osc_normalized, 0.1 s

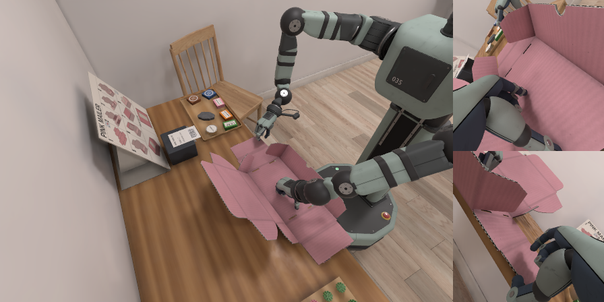R 518 -223 815, 41 20 -89, 83 33 45, 29, tips 13 11 91, 13 67 91, 5 37 62, -8 34 56. L 583 36 810, 1 -1 -100, -9 100 -1, 61, tips 13 12 103, 12 -86 105, 5 -37 60, -8 -34 53. Base. Camera 907 317 1528, -25 -60 -76, -89 45 -6

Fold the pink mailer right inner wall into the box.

[0.041, 0.031, -0.032, -0.007, -0.010, 0.000, 0.30, 0.000, 0.000, 0.000, 0.000, 0.000, 0.000, 0.000, 0.000, 0.000, 0.000, 0.000, 0.000, 0.000, 0.000, 0.000, 0.000, 0.000, 0.000, -0.12, 0.000, 0.000, 0.000, 0.000, 0.000, 0.000, 0.000, 0.000, 0.000, 0.000, 0.000, 0.000, 0.000, 0.000, 0.000]
